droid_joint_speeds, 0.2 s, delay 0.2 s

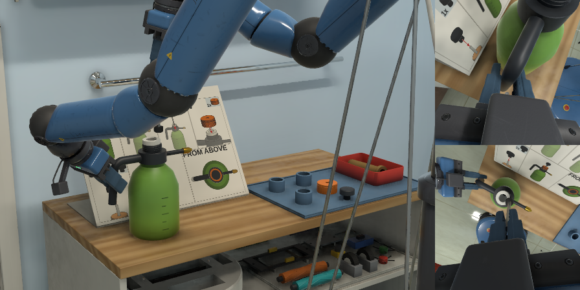R joints -31 39 86 0 -111 0, 587 86 368, 21 12 -97, 51 -86 0, 7. L joints 15 28 49 45 -83 -104, 602 193 129, 15 -69 -71, -98 -18 -3, 21. Torso joints 830. Base. Camera -645 895 594, 76 -60 -26, -62 -78 -1

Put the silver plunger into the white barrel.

[-0.01, 0.03, -0.06, 0.00, -0.01, -0.02, 1.00, 0.01, 0.00, -0.01, 0.00, 0.00, -0.01, 1.00, 0.000, 0.000, 0.000, 0.00]
